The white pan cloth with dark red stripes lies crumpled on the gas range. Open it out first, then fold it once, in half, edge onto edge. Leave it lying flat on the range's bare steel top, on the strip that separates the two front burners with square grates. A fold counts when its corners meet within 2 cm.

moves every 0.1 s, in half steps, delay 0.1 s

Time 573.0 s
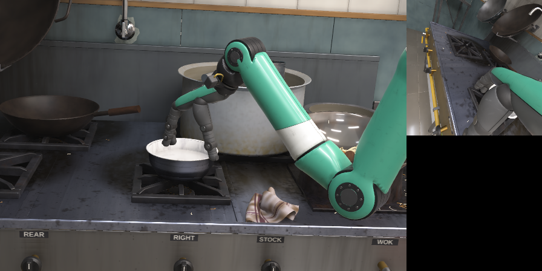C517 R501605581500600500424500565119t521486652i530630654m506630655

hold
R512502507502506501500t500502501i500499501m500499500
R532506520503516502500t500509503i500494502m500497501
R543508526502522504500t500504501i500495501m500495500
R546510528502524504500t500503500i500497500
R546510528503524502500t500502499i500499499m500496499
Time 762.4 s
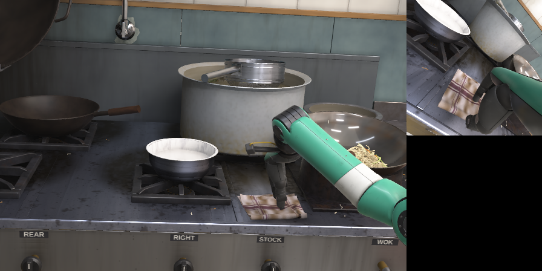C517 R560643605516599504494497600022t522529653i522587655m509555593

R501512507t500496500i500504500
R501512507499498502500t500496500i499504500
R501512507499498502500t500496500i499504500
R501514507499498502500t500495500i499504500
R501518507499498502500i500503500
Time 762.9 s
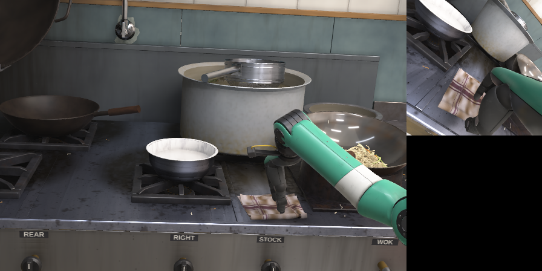C517 R560647607515599503492498600031t521523653i521594655m509554593

R500524504t500497500i500503500
R501526503500498500500
R500522500i500501500
R501516498t500503500i500498500
R499506497t501507500i501494500m500500498
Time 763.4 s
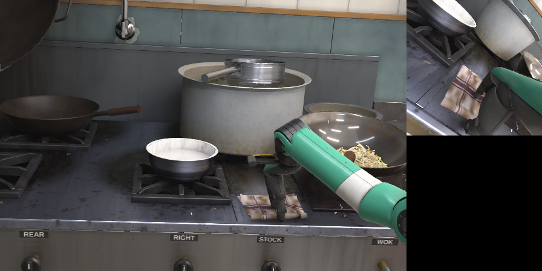C517 R560653608514599503490499600036t521519653i521597655m509554593

R501504494502502501500t501514499i501488499m500499496
R501504494t502522496i502480496
R501504494t503528494i503476494m500500496
R500504496500502500500t502520495i502483496m500500496
R501500494t501510498m500500496
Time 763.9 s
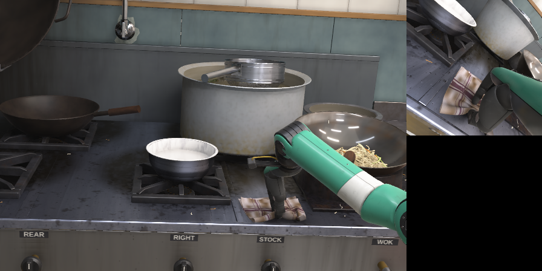C517 R560653606514599503491498600000t523545649i525572650m509554588

R501498494503502499500t500500502i500500502m500500496
R501500494t499493503i499506503m500500496
R500500496t499491503i499509503m500500496
R501500494500502500500t499492502i499507502m500500498
R501502494t499494502i499505502m500500503
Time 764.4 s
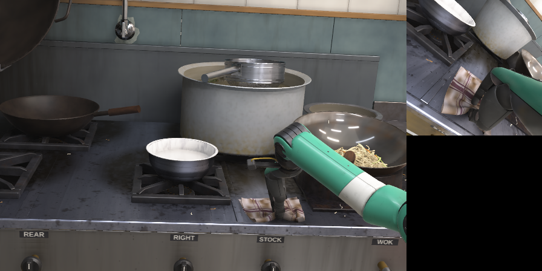C517 R560653605514599504493497600002t522543651i524576653m509554581

R501502494t499494502i499504501m500500509
Rt500494502i499503501m500500507
Rt500494501
Rt500494501i500501500m500500503
Rt500493501
Rt500498501m500501504
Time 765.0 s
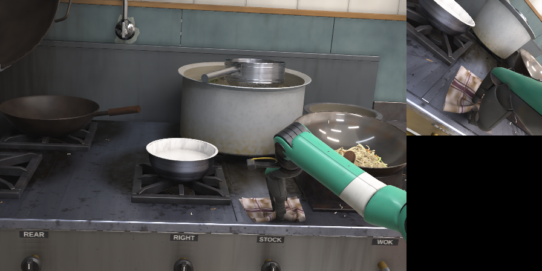C517 R560653604514599504493497600009t521538652i523581655m509554589

R500500500t500501500i500498500m500501501
R501498498m500501498
Rm500500497
Rm500500497
Rt500499500m500500503
